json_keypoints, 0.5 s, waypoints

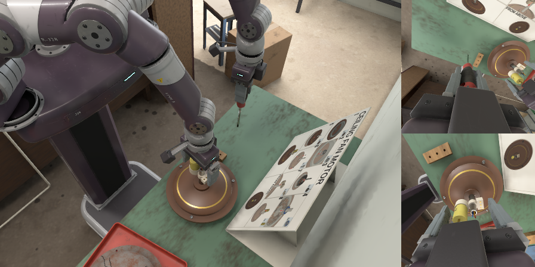R 409 47 138, -1 0 -100, 99 -15 -1, 90. L 393 261 249, 0 0 -100, 20 -98 0, 33. Base. Camera 679 -282 865, -38 47 -80, 78 63 0
{"right": {"points": [409.5, 47.0, 258.1, 354.3, 54.9, 138.5, 463.0, 38.6, 137.7]}, "left": {"points": [393.4, 260.8, 369.2, 398.8, 234.8, 249.2, 388.2, 286.7, 249.2]}, "base": [0.0, 0.0, 0.000]}

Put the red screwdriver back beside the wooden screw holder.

{"right": {"points": [407.4, 37.4, 327.1, 350.2, 46.1, 207.6, 462.8, 29.2, 206.7]}, "left": {"points": [393.6, 260.7, 369.3, 398.1, 239.5, 249.3, 389.5, 282.0, 249.4]}, "base": [0.0, -0.7, 0.000]}
